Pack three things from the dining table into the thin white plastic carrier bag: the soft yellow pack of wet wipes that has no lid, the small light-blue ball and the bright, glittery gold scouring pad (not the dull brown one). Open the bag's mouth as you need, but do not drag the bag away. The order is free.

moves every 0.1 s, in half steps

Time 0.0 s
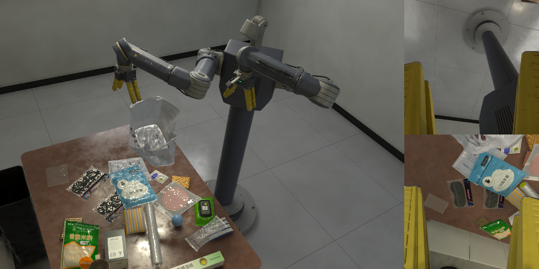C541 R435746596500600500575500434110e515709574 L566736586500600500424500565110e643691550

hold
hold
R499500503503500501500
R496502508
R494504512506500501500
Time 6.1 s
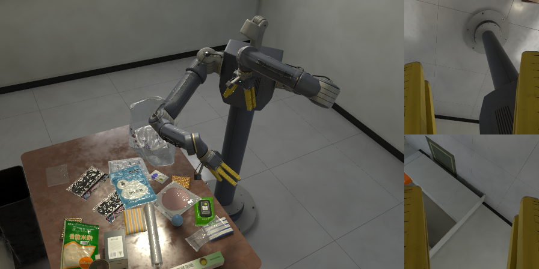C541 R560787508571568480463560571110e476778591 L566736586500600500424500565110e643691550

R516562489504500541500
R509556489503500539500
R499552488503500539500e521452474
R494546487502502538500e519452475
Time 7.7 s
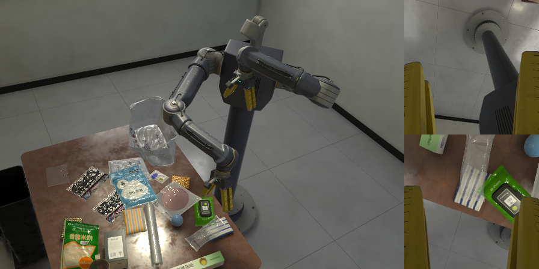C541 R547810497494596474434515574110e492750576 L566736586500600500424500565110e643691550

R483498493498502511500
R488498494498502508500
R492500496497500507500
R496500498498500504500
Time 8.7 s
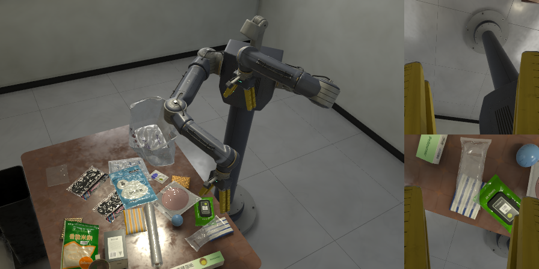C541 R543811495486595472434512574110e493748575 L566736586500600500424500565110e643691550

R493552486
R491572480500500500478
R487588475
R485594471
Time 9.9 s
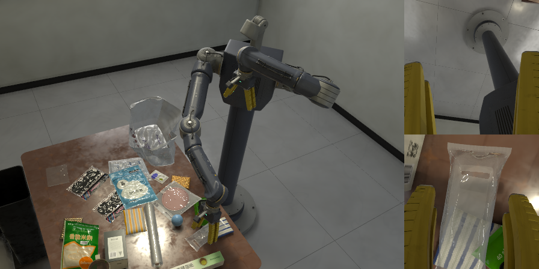C541 R537853483487595473434512574088e513774576 L566736586500600500424500565110e643691550

R498514494
hold
hold
R500500500500500500460
R500500500500500500460
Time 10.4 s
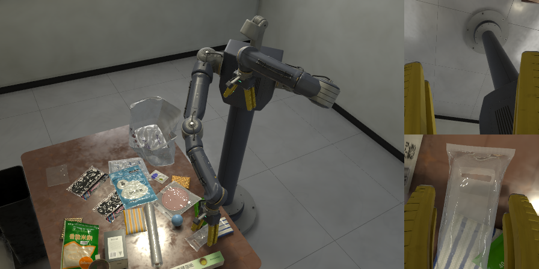C541 R537855482486595472434512574088e515775576 L566736586500600500424500565110e643691550

R500500500500500500460
hold
R500500500500500500460
R500500500500500500460
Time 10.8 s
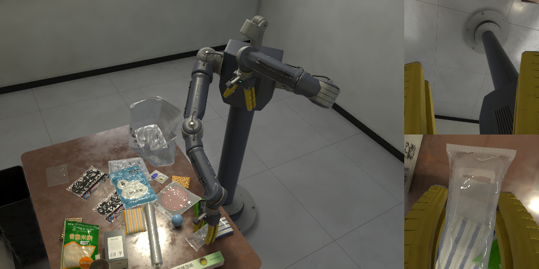C541 R537855482486595472434512574061e515775576 L566736586500600500424500565110e643691550

R500500500500500500490
R501500502500500500490
R501500502500500500490
R500500500500500500490
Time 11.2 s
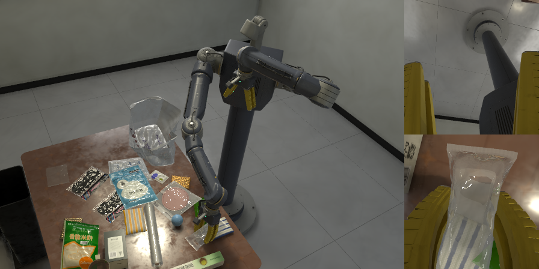C541 R537855482486595472434512574046e515775576 L566736586500600500424500565110e643691550

R500500500500500500490
R500500500500500500490
R500500500500500500490
R503500501500500500490
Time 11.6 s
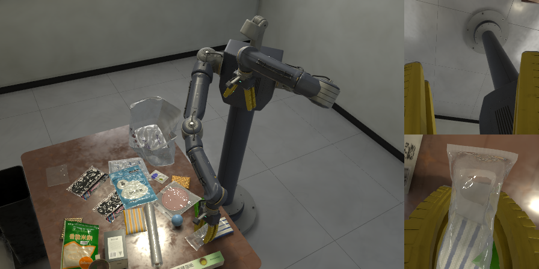C541 R537855482486595472434512574042e515775576 L566736586500600500424500565110e643691550

R500500500500500500490
R500500500500500500490
R500500500500500500492
hold
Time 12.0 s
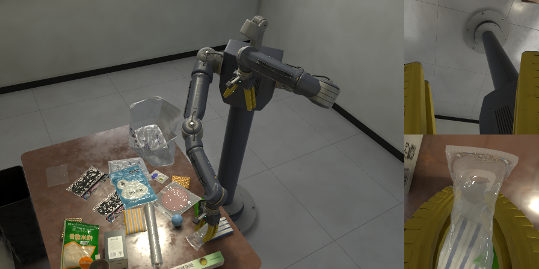C541 R537855482486595472434512574028e515775576 L566736586500600500424500565110e643691550

hold
hold
hold
hold
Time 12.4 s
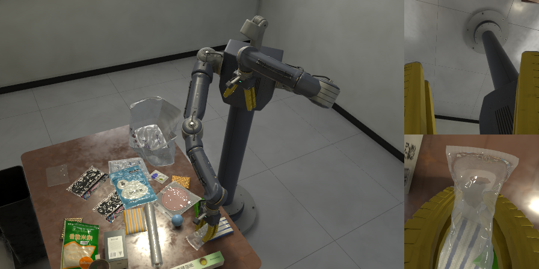C541 R537855482486595472434512574024e515775576 L566736586500600500424500565110e643691550

hold
R501486502
R501470502
R499448503
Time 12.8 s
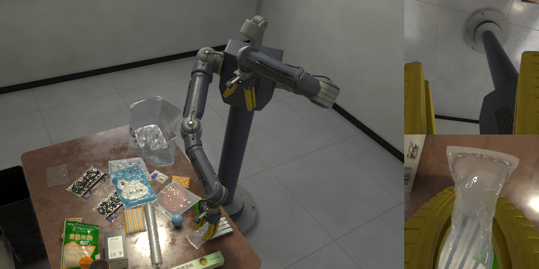C541 R537852482486595472434512574024e513773576 L566736586500600500424500565110e643691550

R495428506
R493410517
R489402527
R489404530
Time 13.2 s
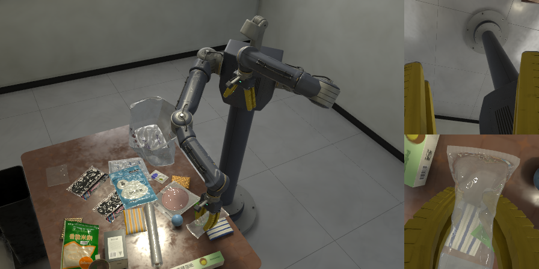C541 R536837485486595471434513574024e500763576 L566736586500600500424500565110e643691550

R489414527
R492438520
R495462513
R499482506
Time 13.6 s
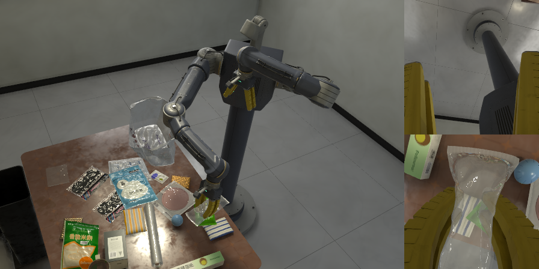C541 R534821491486595472434512574024e492754577 L566736586500600500424500565110e643691550

hold
hold
hold
R494494512500496500500
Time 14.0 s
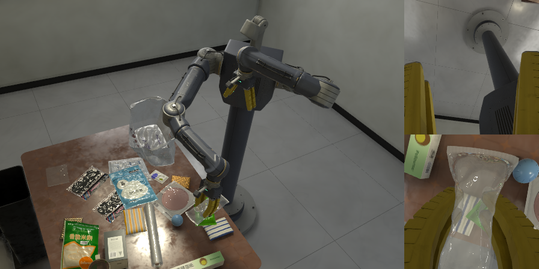C541 R534820491486595472434512574024e492753576 L566736586500600500424500565110e643691550

R488488525500492500500
R476478546500488500500
R467470564500484500500
R457466578500480500500
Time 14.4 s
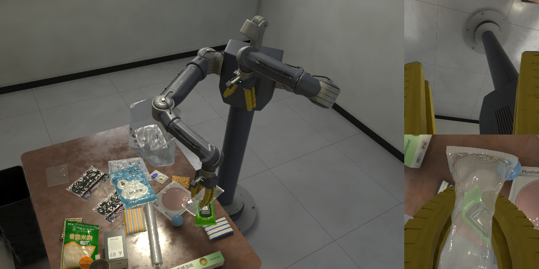C541 R528815502488594469426513566024e479750582 L566736586500600500424500565110e643691550

R454464585501476502500
R454462588501476502500
R455460589503478501500
R454460588503476501500
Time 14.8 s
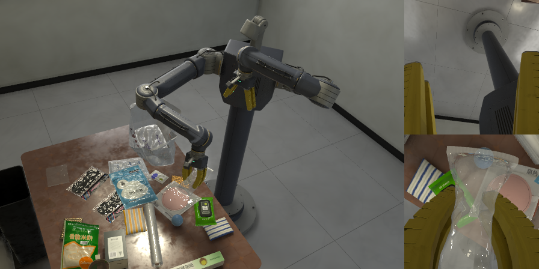C541 R518806521493594467416512552024e459745595 L566736586500600500424500565110e643691550

R455462587501476502500
R455464589501476502500
R455466589501476502500
R453470591501478502500
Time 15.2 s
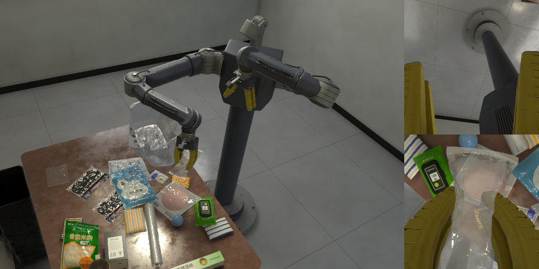C541 R508799541498594465407511536023e442740611 L566736586500600500424500565110e643691550

R454472592501478502500
R454476592501476502500
R454480592501474502500
R455484594501474502500
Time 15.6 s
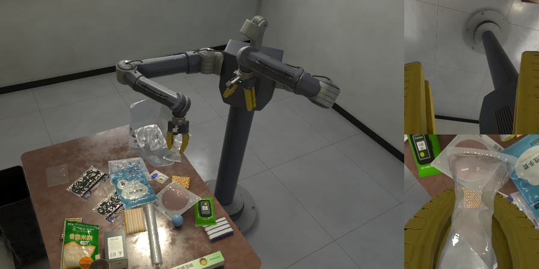C541 R499795559502593464403510521023e429737632 L566736586500600500424500565110e643691550

R457486596501476502500
R457490596500476500500
R455494597500476500500
R455496597500476500500
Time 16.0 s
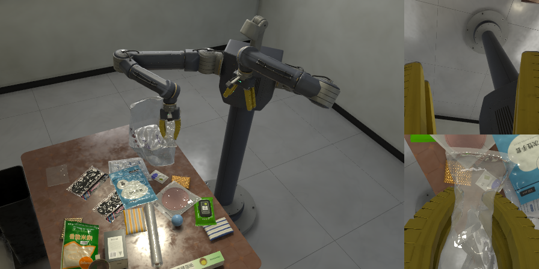C541 R488793582509593464400509500023e421737658 L566736586500600500424500565110e643691550

R457496596501476502500
R457496596501476502500
R457496596500476500500
R458496597500476500500
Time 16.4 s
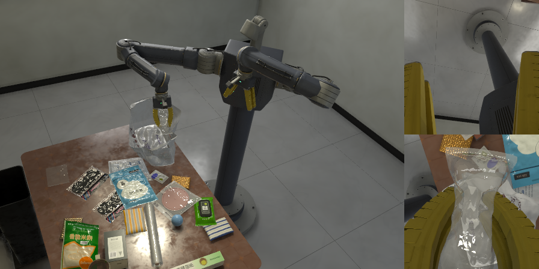C541 R478792603514593466402509482023e419738689 L566736586500600500424500565110e643691550

R457500596501476502500
R457512593501474502500
R459528589498474501500e541510627
R466554574498480501500e540510601
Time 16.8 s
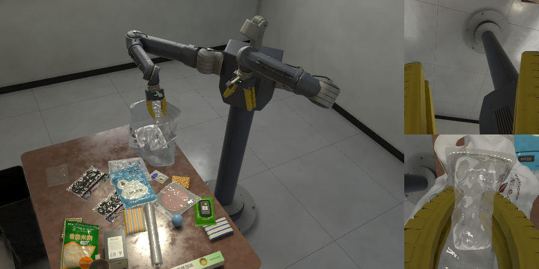C541 R470795621520593468407508465024e426739720 L566736586500600500424500565110e643691550

R477576555501488502500e530504564
R487592531e510500522
R495600511e496500491
R502602499e486504469
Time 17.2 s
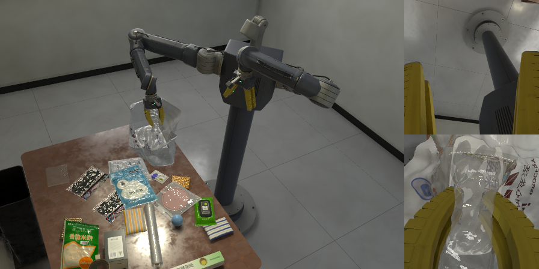C541 R467818629521593469409508460023e429740727 L566736586500600500424500565110e643691550

R504602495
R506600491
R508596487
R508580487
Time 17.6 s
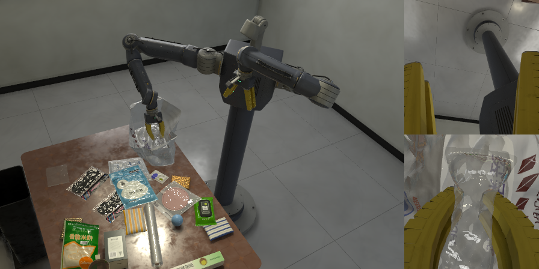C541 R468837627521593469409508460024e424742714 L566736586500600500424500565110e643691550

R506566491
R504556495
R503550498
R502540499
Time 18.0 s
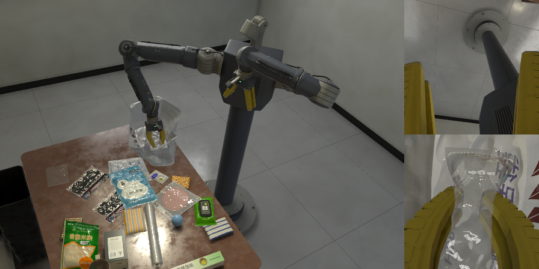C541 R470852626521593469408507460024e421744703 L566736586500600500424500565110e643691550

R499528498498500501540
R500516500500500500540
R500504500500500500540
R500498500500500500540
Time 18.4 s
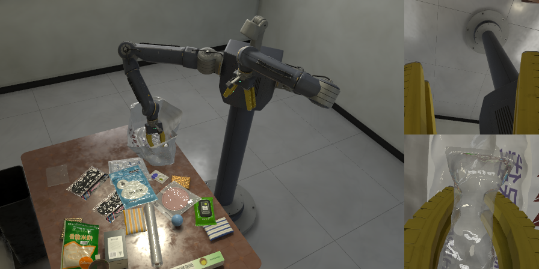C541 R469855625521593469408507460037e420745699 L566736586500600500424500565110e643691550

R500498500500500500540
R500500500500500500540
hold
hold
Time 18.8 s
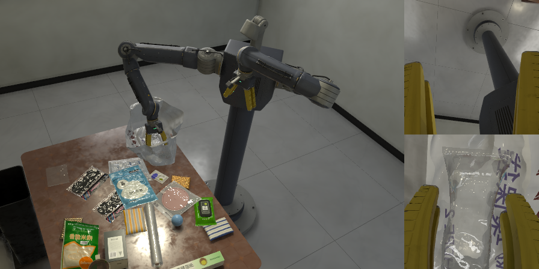C541 R469855625521593469408507460086e420745700 L566736586500600500424500565110e643691550

hold
hold
hold
hold
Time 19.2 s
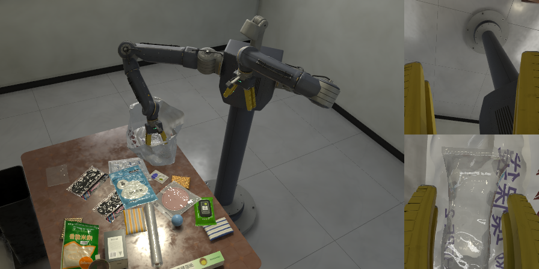C541 R469855625521593469408507460086e420745700 L566736586500600500424500565110e643691550

hold
hold
hold
hold
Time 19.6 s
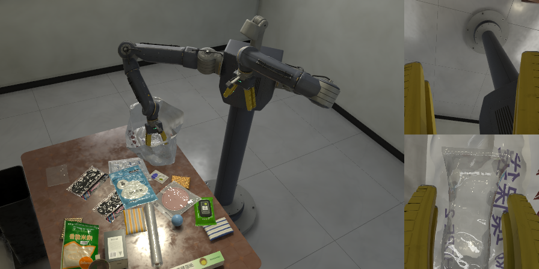C541 R469855625521593469408507460086e420745699 L566736586500600500424500565110e643691550

hold
hold
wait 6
R498488501
R497472502
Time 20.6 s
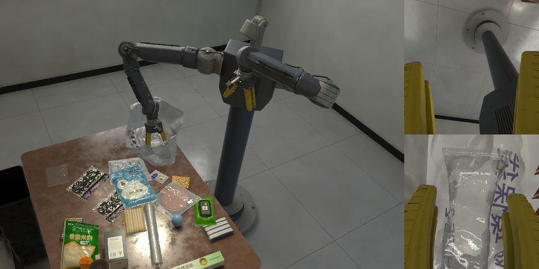C541 R469853626521593469408507460086e421745700 L566736586500600500424500565110e643691550

R498450504
R498432504
R497424507
R496420505503500501500
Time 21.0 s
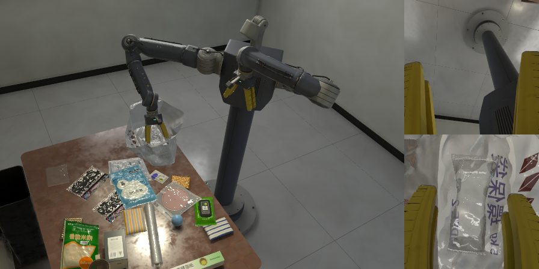C541 R469840627521593468408507460086e423742712 L566736586500600500424500565110e643691550

R496412501506500498500
R495402496508500497500
R494396495511500498500
R495396493512502499500
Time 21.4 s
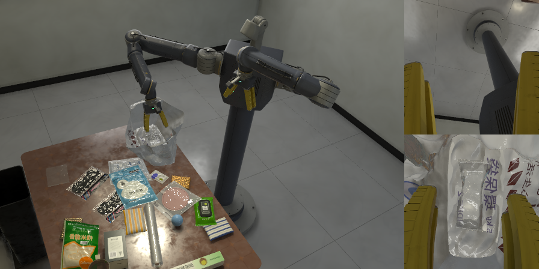C541 R467816626521594474408510461086e426739720 L566736586500600500424500565110e643691550

R503400483512502496500
R513404469513502498507
R527420447514508503500
R542442430513516505500
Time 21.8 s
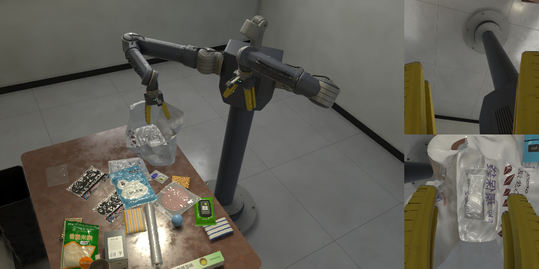C541 R471797618520596482406513467087e423738710 L566736587500600500424500565110e643691550

R551466419512518506500
R556484413512518506508
R560494410510518508500
R561498412508516509500
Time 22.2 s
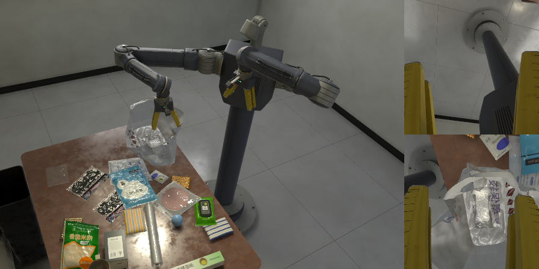C541 R484794599512599488402509482100e419739675 L566736586500600500424500565110e643691550

R559500413508516509500e520494343
R559502413508516509500e531490352
R559512416508518509500
R556528420510518508507
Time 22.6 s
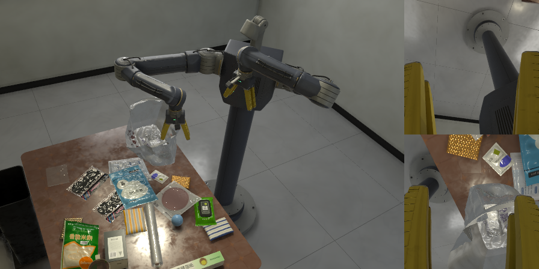C541 R497796581504600495400504495100e425738641 L566736586500600500424500565110e643691550

R549552430509516506500
R539572444505512504500
R527588462501508502500
R517598476501506502500
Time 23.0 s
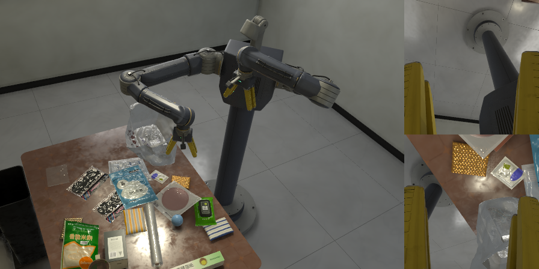C541 R505812569501600500400501504107e435746622 L566736586500600500424500565110e643691550

R510596483500506500500
R506588488500504500500
R505564494498502501500
R503538498498502501500
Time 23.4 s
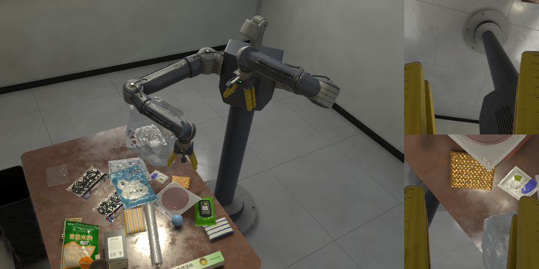C541 R507829567500600500400500507107e439756619 L566736586500600500424500565110e643691550

R500518500
hold
hold
hold
R500510500
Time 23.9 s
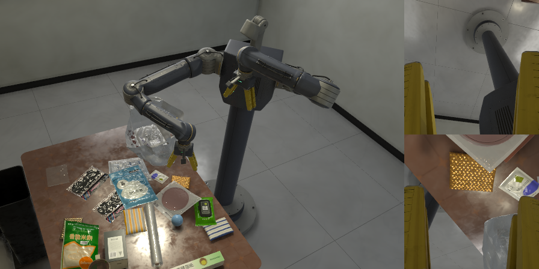C541 R507830567500600500400500508107e439758619 L566736586500600500424500565110e643691550

R500524500
R500544500
R500564500
R500574500
